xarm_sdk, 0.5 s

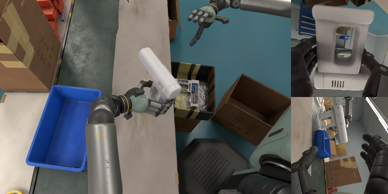R 566 -152 1052, -17 98 6, 16 -3 99, 100, tips 0 -59 145, 23 57 147, 0 58 147, -23 57 147. L 477 142 1015, -26 -86 -44, 97 -25 -6, 87, tips 0 54 145, 23 -51 147, 0 -51 147, -23 -51 147. Camera 293 411 1686, 29 -30 -91, -70 -71 1
right.set_servo_cartesian([565.8, -152.0, 1051.9, 86.3, -9.0, -169.4])
right.set_gripper_position(672)
right.move_thumb(0.0, -59.4, 144.7)
right.move_index(23.0, 57.5, 146.8)
right.move_middle(0.0, 58.0, 146.7)
right.move_ring(-23.0, 57.5, 147.0)
left.set_servo_cartesian([477.1, 142.0, 1015.4, -172.1, 63.7, 82.3])
left.set_gripper_position(587)
left.move_thumb(0.0, 53.7, 144.7)
left.move_index(23.0, -51.1, 146.6)
left.move_middle(0.0, -51.1, 146.7)
left.move_ring(-23.0, -51.1, 146.7)

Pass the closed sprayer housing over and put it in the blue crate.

right.set_servo_cartesian([566.0, -152.1, 1052.0, 86.4, -9.0, -169.5])
right.set_gripper_position(675)
right.move_thumb(0.0, -59.3, 144.6)
right.move_index(23.0, 57.8, 146.7)
right.move_middle(0.0, 57.7, 146.6)
right.move_ring(-23.0, 57.8, 146.9)
left.set_servo_cartesian([503.6, 207.9, 1016.7, -180.8, 51.4, 69.5])
left.set_gripper_position(486)
left.move_thumb(0.0, 24.7, 142.2)
left.move_index(23.0, -33.7, 145.7)
left.move_middle(0.0, -33.7, 145.7)
left.move_ring(-23.0, -33.7, 145.7)
